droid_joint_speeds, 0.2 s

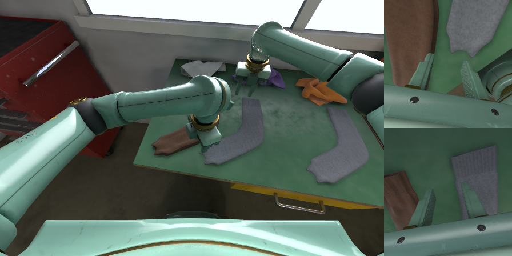R joints 91 31 -83 71 115 -107 85, 609 -216 869, 1 0 -100, -19 -98 0, 42. L joints 76 7 -77 108 118 -135 79, 377 -29 868, 0 1 -100, -92 -39 -1, 44. Torso joints 258. Base. Head 0 57. Camera 170 0 1279, 54 0 -84, 0 -100 0

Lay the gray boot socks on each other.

[-0.19, 0.30, 0.06, 0.08, -0.17, 0.16, -0.30, 0.53, -0.24, -0.43, -0.04, -0.42, -0.33, -0.01, -0.05, 0.60, 0.000, 0.000, 0.000, 0.00, 0.00, 0.00]
